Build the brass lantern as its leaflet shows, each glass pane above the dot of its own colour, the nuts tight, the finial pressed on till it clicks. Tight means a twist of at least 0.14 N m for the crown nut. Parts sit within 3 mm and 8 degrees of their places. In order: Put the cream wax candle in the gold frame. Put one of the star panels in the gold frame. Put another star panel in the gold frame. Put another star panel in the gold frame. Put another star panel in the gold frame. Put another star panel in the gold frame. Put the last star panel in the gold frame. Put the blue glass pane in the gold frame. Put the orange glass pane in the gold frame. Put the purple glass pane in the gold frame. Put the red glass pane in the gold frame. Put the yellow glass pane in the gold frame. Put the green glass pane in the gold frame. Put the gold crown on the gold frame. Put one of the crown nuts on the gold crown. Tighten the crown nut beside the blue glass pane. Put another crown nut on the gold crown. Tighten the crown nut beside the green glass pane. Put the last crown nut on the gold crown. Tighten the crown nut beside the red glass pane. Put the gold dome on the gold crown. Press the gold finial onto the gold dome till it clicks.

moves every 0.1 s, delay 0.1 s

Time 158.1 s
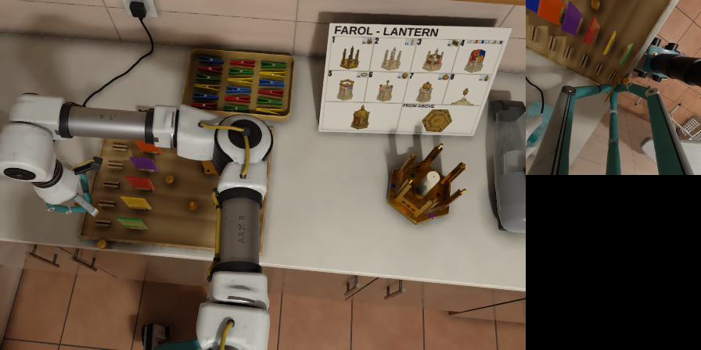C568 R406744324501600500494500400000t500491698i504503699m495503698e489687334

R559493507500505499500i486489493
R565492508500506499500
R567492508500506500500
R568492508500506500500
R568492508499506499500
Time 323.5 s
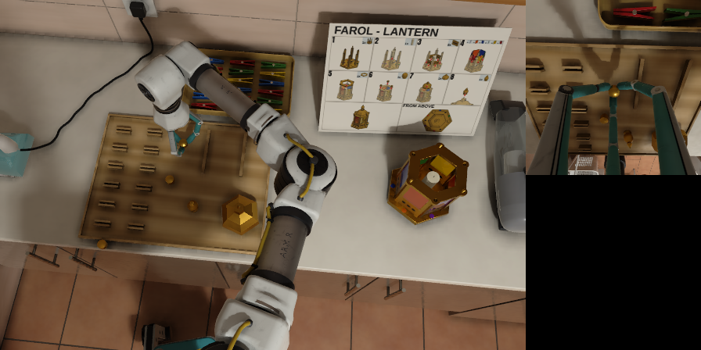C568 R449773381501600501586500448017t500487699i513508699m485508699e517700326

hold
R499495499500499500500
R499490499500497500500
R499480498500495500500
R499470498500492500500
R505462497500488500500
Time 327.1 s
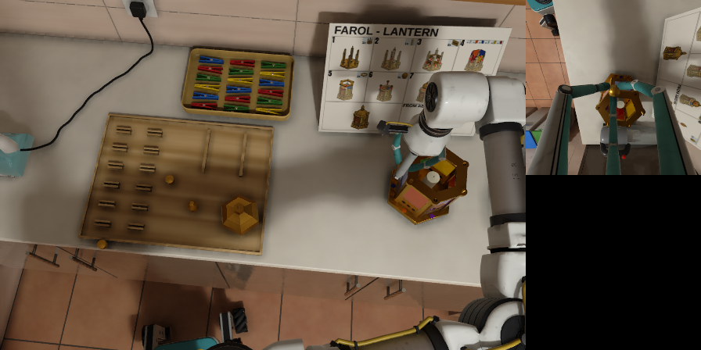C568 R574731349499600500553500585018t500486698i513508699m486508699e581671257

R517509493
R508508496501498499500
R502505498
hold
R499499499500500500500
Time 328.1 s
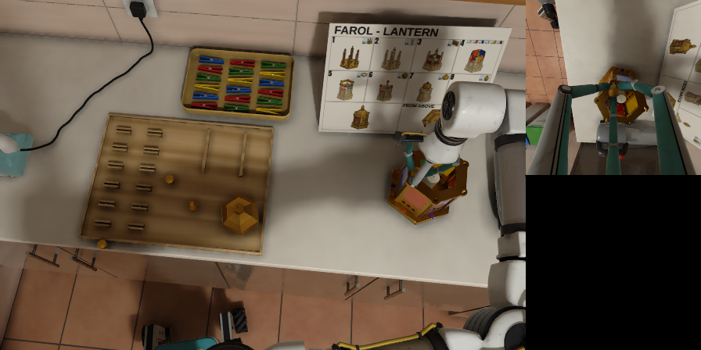C568 R580735348499600501549500587017t500486698i513508699m486508699e582670254

R500507498
R500506499m512496496
R500506499
R499505499
R499504499
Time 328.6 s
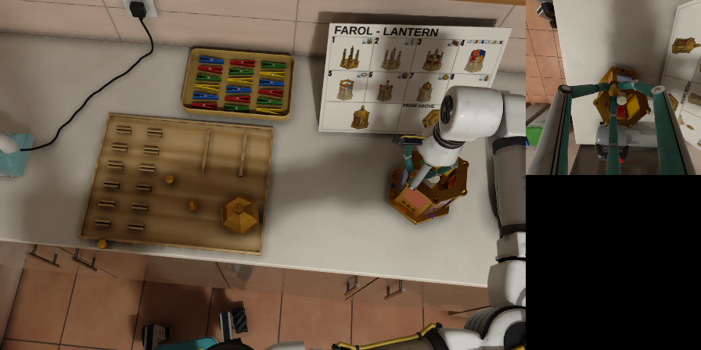C568 R580739348499600501549500587017t500486698i513508699m486508699e582670254

hold
Ri490497497
hold
hold
R499499498i490498497
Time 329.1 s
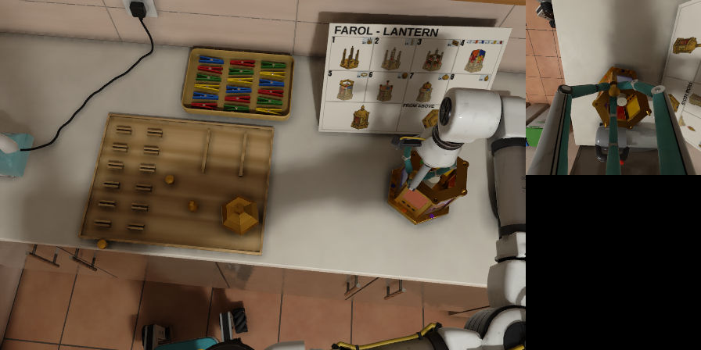C568 R580740348499600501549500587017t500486698i513508699m486508699e582670254

hold
R499500498
R499501498
R499502498
hold
R498501499m512495496
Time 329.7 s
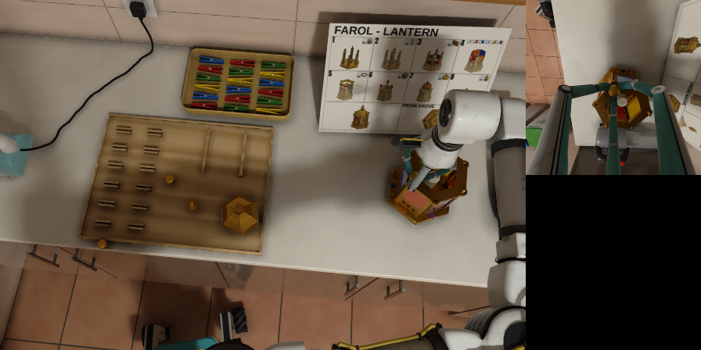C568 R581741347499600501549500587017t500486698i513508699m486508699e582670254

R498501499
hold
hold
hold
hold
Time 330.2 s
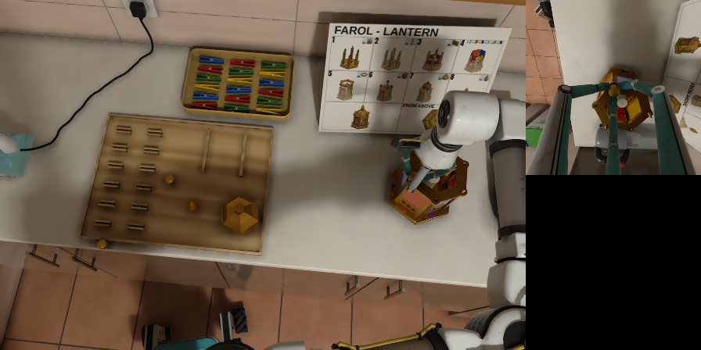C568 R580742347499600501549500587017t500486698i513508699m486508699e582670254

R499499499
R499500499
hold
R499500499
R499500499
R499501499
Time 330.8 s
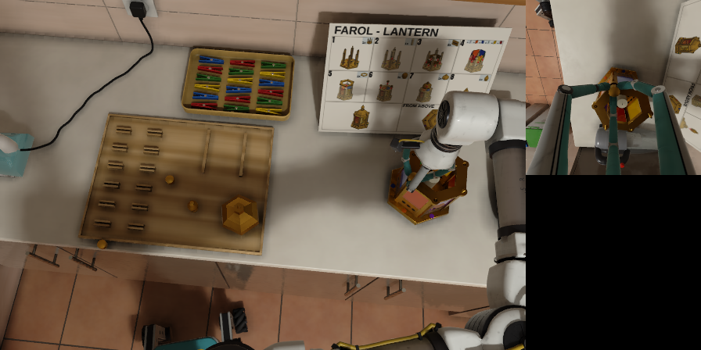C568 R580742348499600501549500587017t500486698i513508699m486508699e582670254

hold
hold
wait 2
R499499499
R499500499
hold
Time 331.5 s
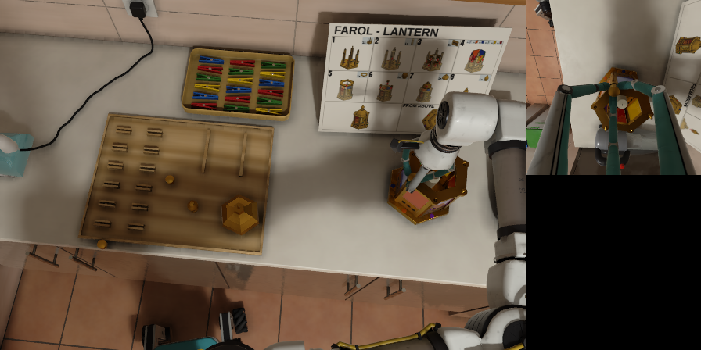C568 R580743347499600501549500587018t500486699i513508699m486507699e582670254

Rm512496495
R499499499m512496496
Rm511496496
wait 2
R499499499500508500500m511497496
R499499499500517500500
R499499499500528500500
R499499499500537500500m511495496
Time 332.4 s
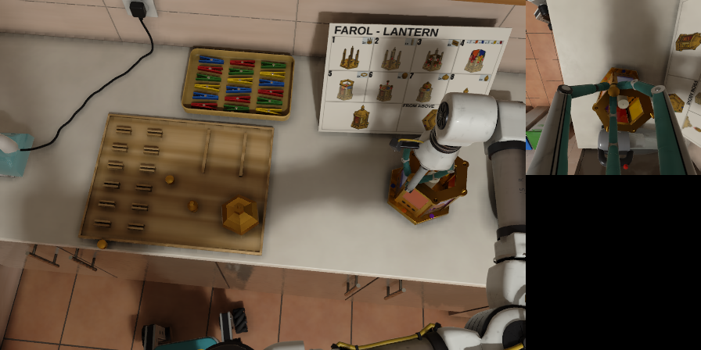C568 R581743348499600501558500581017t500486699i514507699m487508698e582670254

R499499499500547500500
R499499499500554500500
R499499499500558500500
R499499499500560500500
R499499499500561499500
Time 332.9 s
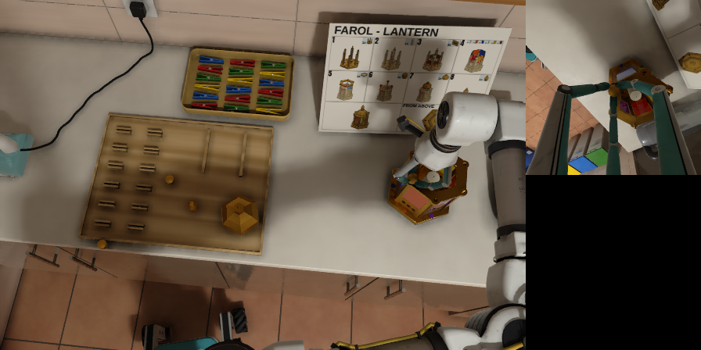C568 R584743348499600501597500524017t500486699i514507699m487508698e582670254

R499500499500560499500i489500497
R499500499500556499500m510494496
R499499499501549500500e501503501
R499499499501539500500t500504499i490496497e501504500
R499499499501529500500i491496497
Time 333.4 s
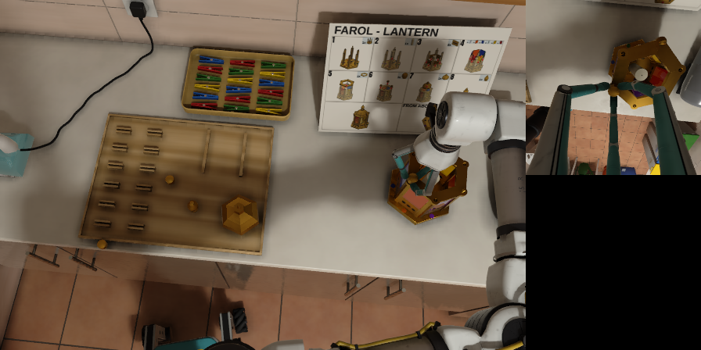C568 R586744346501600501588500452017t500485699i512509699m487508698e582670254

R499499499500518500500m509495497
hold
hold
hold
Rt500505499i491495497
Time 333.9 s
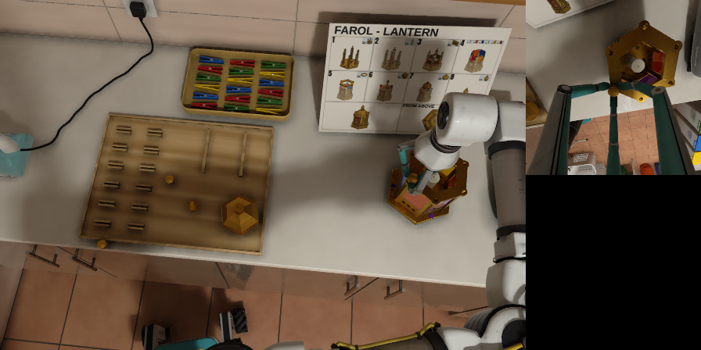C568 R586744345501600501572500430016t500486699i512508699m487508698e582671254

hold
Rt500511497i484491494m514491495
Rt500517494i476486489m522486491
R498499499500503500500t500517493m522486490
R498499499500509500500i476485489
R498498499500515500500m522486490
R499498499500520500500
R499498499500522500500t500516495
R498499499500523500500
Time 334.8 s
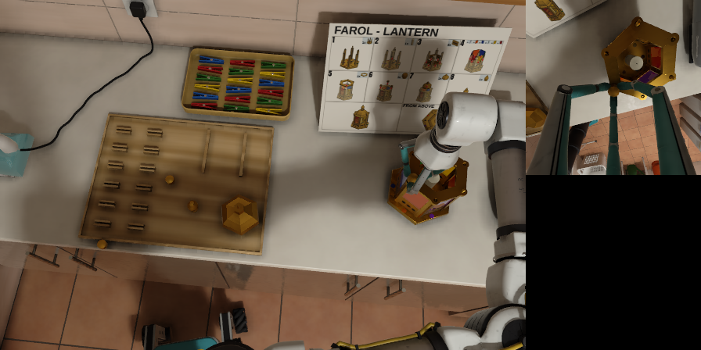C568 R586744344501600500558500419015t500486698i512508699m488508698e582671254

R498499499500520500500
hold
hold
Ri476485488
hold
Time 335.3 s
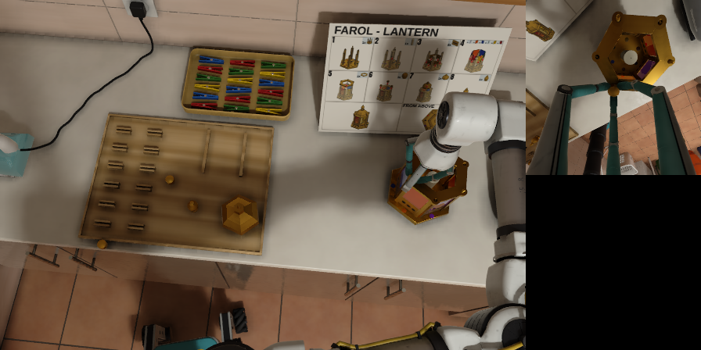C568 R586744343501600500540500409015t500486698i512508699m488508698e582671254

hold
R499498499501512500500t500514495i479486490m518487492
R499498499501525500500t500513496i481487491m516488493
R499498499500541500500t500511497i483488492m515489494
R499499499500551500500i484489493m514489494
R499499499500557500500t500510497m513490495
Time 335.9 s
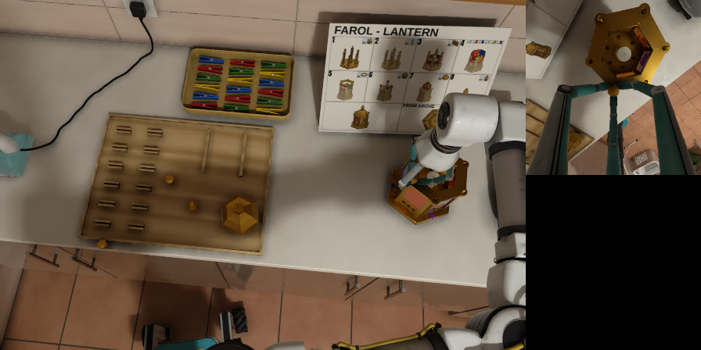C568 R586744342501600500511500401016t500486699i513507699m488507698e582670254

R499499499500558499500i485490493m512490495
R499499499500555499500m511490495
R499499499500550500500i485491494
R499499499500541500500m510490496
R499498499500531500500
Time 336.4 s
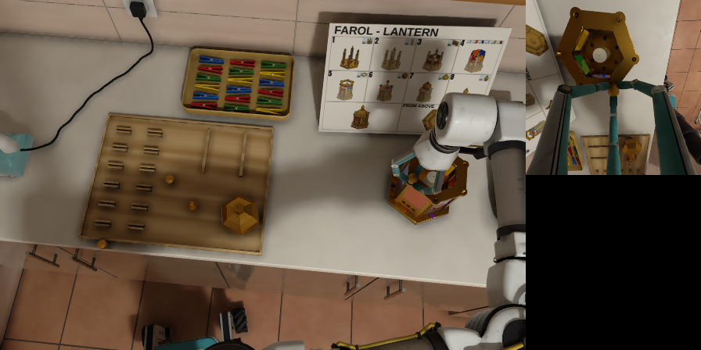C568 R583744340501600499434500425016t500485699i513507699m488507698e582670254

R499498499500519500500
hold
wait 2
Rt500510497i486490494
hold
R499499499500506500500
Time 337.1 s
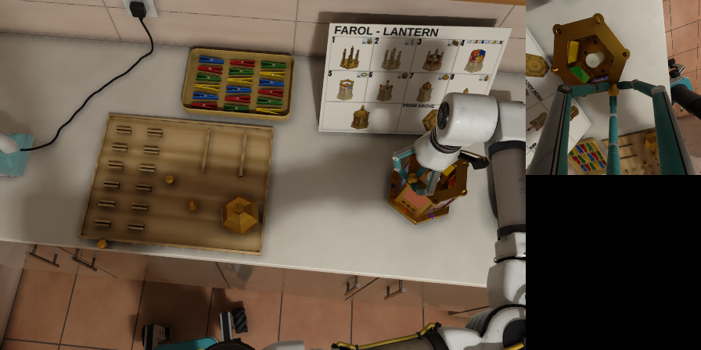C568 R583744340501600499422500437016t500485699i513507699m487507698e582670254

R499499499500517500500
R499499499500532500500
R499499499500546500500
R499499499500555500500
R499499499500559500500
